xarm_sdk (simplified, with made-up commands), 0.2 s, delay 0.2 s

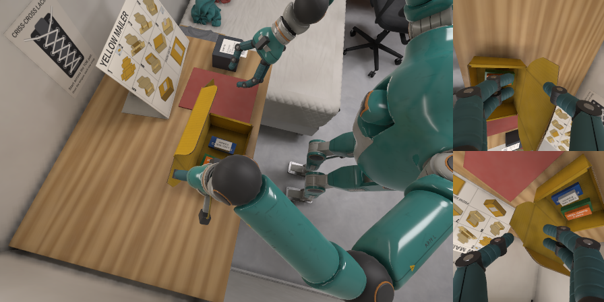R 596 21 255, 56 27 -79, -66 72 -22, 43, tips 0 -31 145, 12 30 147, -12 30 147. L 634 349 236, 37 -11 -92, 93 7 37, 43, tips 0 31 145, 12 -29 146, -12 -30 146. Base. Camera 562 443 741, 3 -35 -94, -98 -22 5
right.set_servo_cartesian([595.8, 20.6, 255.4, -164.1, 35.1, -127.9])
right.set_gripper_position(292)
right.move_thumb(0.0, -30.8, 145.5)
right.move_index(11.5, 29.5, 146.8)
right.move_middle(-11.5, 29.8, 146.7)
left.set_servo_cartesian([634.5, 349.3, 235.7, 158.3, 7.5, 91.2])
left.set_gripper_position(292)
left.move_thumb(0.0, 30.8, 145.2)
left.move_index(11.5, -29.4, 146.4)
left.move_middle(-11.5, -29.8, 146.4)
base.move(0.0, 0.0, 0.0)

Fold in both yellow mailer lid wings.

right.set_servo_cartesian([610.0, 17.8, 250.6, -157.6, 24.7, -111.5])
right.set_gripper_position(293)
right.move_thumb(0.0, -30.9, 145.4)
right.move_index(11.5, 29.7, 146.8)
right.move_middle(-11.5, 29.4, 146.8)
left.set_servo_cartesian([657.2, 361.6, 242.4, 154.8, 4.8, 82.8])
left.set_gripper_position(293)
left.move_thumb(0.0, 31.0, 145.2)
left.move_index(11.5, -28.8, 146.5)
left.move_middle(-11.5, -30.0, 146.4)
